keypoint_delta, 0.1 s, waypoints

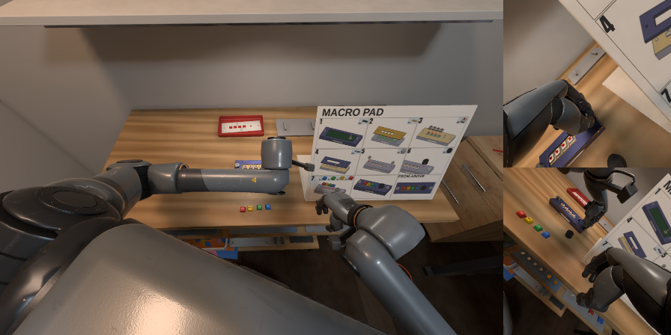R 212 542 188, 1 100 -5, -16 5 99, 31, tips 17 23 123, 26 71 125, 6 71 125, -13 40 67. L 96 555 385, 0 100 0, -20 0 -98, 0, tips 18 -41 122, 24 -54 124, 6 -56 123, -14 -43 56. Head 22 56. Camera 595, 0 83 56, 100 0 0

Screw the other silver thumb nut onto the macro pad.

R500500500498501505501500496t500501500i500500500m500500500r500500500 L499500500494501502504501499t500495498i500502499m500501499r500500500 E498500
